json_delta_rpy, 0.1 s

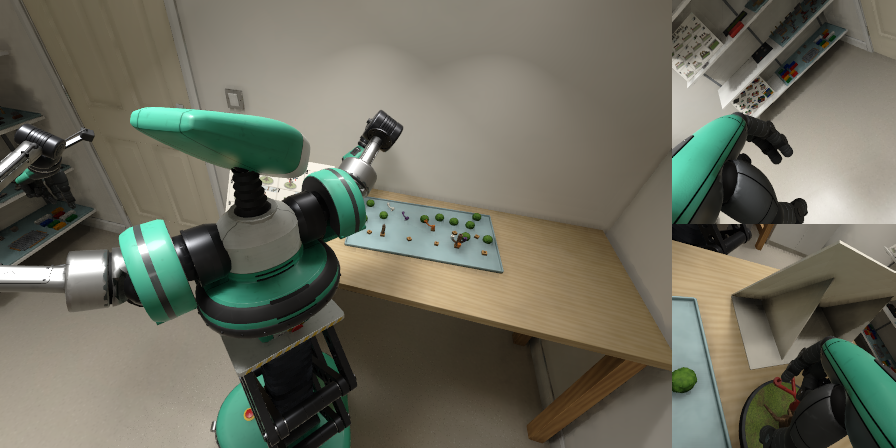R 404 -546 146, -4 1 -100, 4 100 0, 33, tips 15 13 125, 15 80 126, 6 43 74, -10 40 66, -21 39 59. L 475 369 331, 0 0 -100, -85 -53 0, 45, tips 15 -16 124, 24 -76 125, 6 -77 125, -10 -40 66, -21 -39 59. Base. Camera -488 162 835, 63 -45 -63, -55 -83 3

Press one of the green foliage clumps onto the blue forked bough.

{"right": {"position": {"x": -23.5, "y": -15.3, "z": -4.9}, "rotation": {"roll": 0.3, "pitch": -0.5, "yaw": 8.0}}}
